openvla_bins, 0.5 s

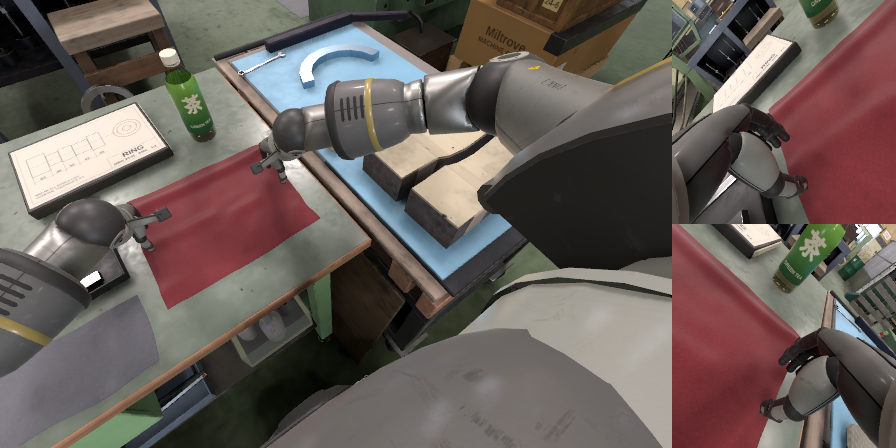R -134 -118 706, -1 54 84, -57 -69 44, 45, tips 13 11 105, 17 68 106, 3 68 105, -10 69 102, -23 71 92. L -372 24 616, 0 54 84, 58 69 -44, 44, tips 13 -11 105, 18 -68 105, 3 -69 105, -11 -69 102, -23 -71 92. Camera 1308, 0 -54 -84

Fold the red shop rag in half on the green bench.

128 139 144 128 128 128 146 128 125 128 129 129 128 128 130 128 128 128 128 128 128 128 128 138 143 128 129 129 144 128 128 128 128 128 128 128 128 128 128 128 128 128 128 128
